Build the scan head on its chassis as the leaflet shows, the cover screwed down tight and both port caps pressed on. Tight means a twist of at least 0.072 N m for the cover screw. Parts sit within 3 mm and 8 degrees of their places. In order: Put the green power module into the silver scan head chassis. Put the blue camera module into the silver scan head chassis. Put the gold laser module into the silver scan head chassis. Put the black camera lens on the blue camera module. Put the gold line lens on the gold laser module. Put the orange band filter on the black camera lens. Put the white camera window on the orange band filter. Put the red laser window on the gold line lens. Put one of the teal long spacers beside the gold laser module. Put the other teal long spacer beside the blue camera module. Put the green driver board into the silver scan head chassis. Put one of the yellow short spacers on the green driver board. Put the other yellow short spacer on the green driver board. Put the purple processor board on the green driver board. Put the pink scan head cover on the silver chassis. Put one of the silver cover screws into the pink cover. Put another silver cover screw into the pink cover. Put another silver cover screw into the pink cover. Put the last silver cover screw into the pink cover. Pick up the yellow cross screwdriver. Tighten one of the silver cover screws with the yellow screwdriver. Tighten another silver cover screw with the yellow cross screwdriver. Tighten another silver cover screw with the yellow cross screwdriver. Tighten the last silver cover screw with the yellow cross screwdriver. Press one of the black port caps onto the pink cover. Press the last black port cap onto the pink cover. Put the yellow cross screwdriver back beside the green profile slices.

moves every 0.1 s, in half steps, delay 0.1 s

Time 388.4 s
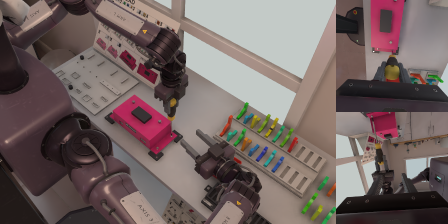C550 R514701391438506578422495438050e504652284 L502715429500600500559500581031e434625456

L500498500498394501500e505502493
L497498499500434500500
hold
hold
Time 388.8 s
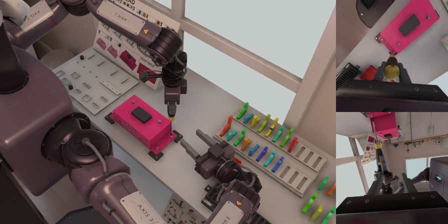C550 R515701391438506578422496438050e504652284 L502715429500600500501500600031e434625456

hold
L496504502500500500500
L496510502500506500500
L496506500502546499500
L494502497502590499500e500474479
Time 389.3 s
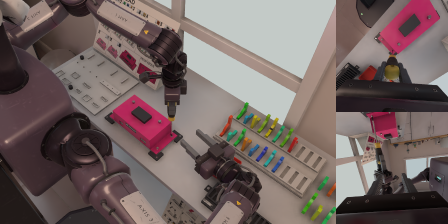C550 R514701391438506578422496438050e504652284 L502716429500600499503501600031e435626456

L493500499500610500500
L493500499500614500500
L494500501500614500500e500470475
L494500501500614500500
